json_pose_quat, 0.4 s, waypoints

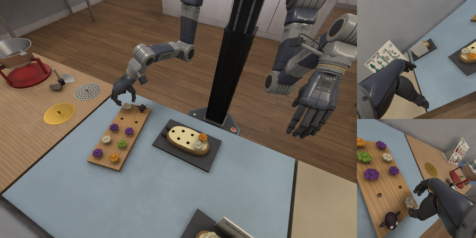R 514 -337 72, 0 0 -100, 70 -71 0, 46, tips 15 16 125, 24 77 125, 6 77 125, -10 40 66, -22 39 59. L 470 295 269, 0 0 -100, -100 0 0, 96, tips 15 12 123, 21 -106 124, 4 -106 125, -13 -107 122, -28 -104 102. Base. Camera 926 132 663, -57 -27 -78, -45 89 2
{"right": {"position": [0.514, -0.337, 0.072], "rotation": [0.000, -0.926, -0.379, -0.001], "gripper": 0.046, "thumb": [0.015, 0.016, 0.125], "index": [0.024, 0.077, 0.125], "middle": [0.006, 0.077, 0.125], "ring": [-0.010, 0.040, 0.066], "little": [-0.022, 0.039, 0.059]}, "left": {"position": [0.470, 0.295, 0.269], "rotation": [0.001, 0.707, -0.707, -0.001], "gripper": 0.096, "thumb": [0.015, 0.012, 0.123], "index": [0.021, -0.106, 0.124], "middle": [0.004, -0.106, 0.125], "ring": [-0.013, -0.107, 0.122], "little": [-0.028, -0.104, 0.102]}, "base": [0.000, 0.000, 0.000]}

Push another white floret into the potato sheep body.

{"right": {"position": [0.515, -0.337, 0.041], "rotation": [0.001, -0.926, -0.378, 0.000], "index": [0.024, 0.078, 0.125], "ring": [-0.010, 0.040, 0.065], "little": [-0.021, 0.039, 0.059]}, "left": {"rotation": [0.000, 0.707, -0.707, 0.000]}}
